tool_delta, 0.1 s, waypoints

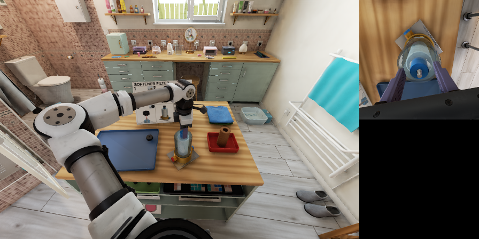R 19 459 456, 0 100 0, 18 0 -98, 53. Base. Head -6 40. Camera 659, 0 64 77, 100 0 0

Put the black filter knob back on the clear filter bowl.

R496497465500500500504 B500500500 E499500
